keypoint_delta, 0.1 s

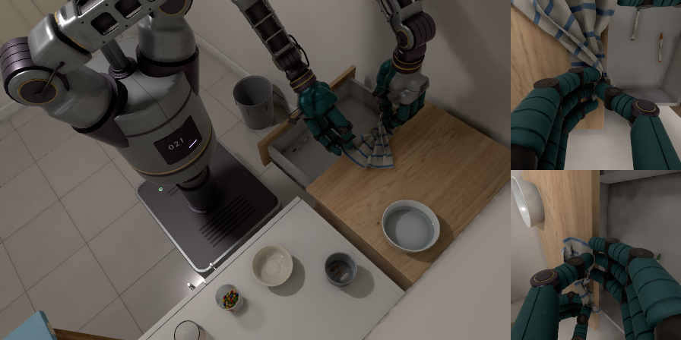R 142 1057 686, 48 69 -53, -45 72 52, 0, tips 0 -19 232, 37 -1 232, 0 9 236, -37 -2 232. L 316 1040 774, 0 100 0, -65 0 76, 0, tips 0 13 230, 37 -5 232, 0 -15 236, -37 -6 232. Camera 1220, -13 86 49, 99 15 0

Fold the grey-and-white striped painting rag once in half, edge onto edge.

Rt500513494i500500500m500489496r500500500 L503498497493500507507500492t500509502i500485502m500495498r500487502
